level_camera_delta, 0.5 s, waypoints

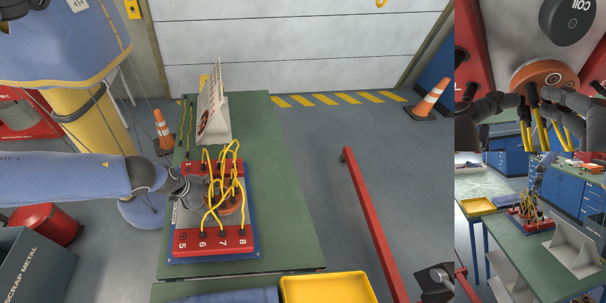R -55 697 378, 46 86 23, -14 -18 97, 29, tips 0 -26 159, 15 25 160, -15 25 160. Base. Camera 808, -1 75 66, 100 1 0

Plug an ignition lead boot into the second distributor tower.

R492486501500500500499t500501500i500500501m500499500 B500500500
